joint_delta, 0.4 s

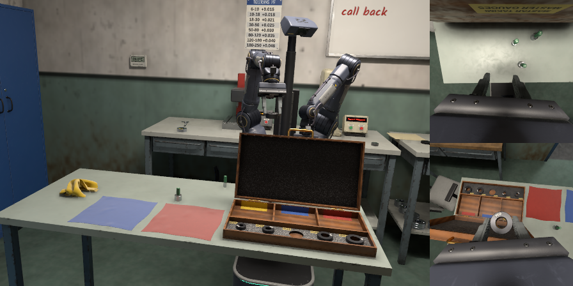R joints -57 31 -44 74 0 57 4, 570 -57 417, 50 11 -86, 21 -98 0, 48. L joints -18 22 8 124 -43 39 54, 379 96 172, 20 -1 -98, -8 -100 0, 50. Torso joints 596. Base. Camera 2014 -6 636, -95 -19 -24, -20 98 3

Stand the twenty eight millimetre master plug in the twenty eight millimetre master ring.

R499499500500499500500490 L390635472460433452661495 B500500500
